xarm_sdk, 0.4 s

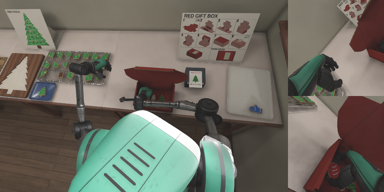R 420 110 830, 0 -4 -100, 100 -2 0, 51, tips 16 14 124, 24 79 125, 6 80 126, -10 43 56, -22 42 51. L 502 338 977, 0 0 -100, -94 35 -1, 36, tips 15 -22 124, 21 -72 126, 4 -72 125, -12 -73 121, -27 -75 109. Base. Camera 65 -44 1764, 36 16 -92, 13 -98 -12
right.set_servo_cartesian([419.5, 110.3, 829.9, 179.8, 2.6, 89.0])
right.set_gripper_position(448)
right.move_thumb(15.6, 13.9, 124.5)
right.move_index(23.6, 78.8, 125.5)
right.move_middle(6.4, 80.2, 125.6)
right.move_ring(-9.8, 43.1, 55.6)
right.move_little(-21.8, 41.7, 50.6)
left.set_servo_cartesian([502.2, 337.8, 977.4, -179.7, -0.1, -110.5])
left.set_gripper_position(316)
left.move_thumb(14.8, -21.5, 124.4)
left.move_index(21.2, -72.3, 125.8)
left.move_middle(3.9, -72.1, 125.3)
left.move_ring(-12.3, -72.9, 121.3)
left.move_little(-27.5, -74.8, 109.3)
base.move(0.0, 0.0, 0.0)

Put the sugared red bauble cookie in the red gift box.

right.set_servo_cartesian([419.5, 110.7, 827.0, 179.5, 2.5, 88.7])
right.set_gripper_position(320)
right.move_thumb(16.2, 22.8, 123.5)
right.move_index(23.6, 74.5, 124.4)
right.move_middle(6.3, 75.9, 124.3)
right.move_ring(-10.1, 42.5, 56.1)
right.move_little(-21.4, 41.7, 50.7)
left.set_servo_cartesian([502.2, 337.6, 977.5, -179.7, -0.1, -110.5])
left.set_gripper_position(319)
left.move_thumb(15.0, -21.3, 123.9)
left.move_index(21.3, -72.2, 125.8)
left.move_middle(3.9, -72.2, 125.3)
left.move_ring(-12.3, -72.2, 121.3)
left.move_little(-27.7, -74.3, 109.3)
base.move(0.0, -0.1, 0.0)
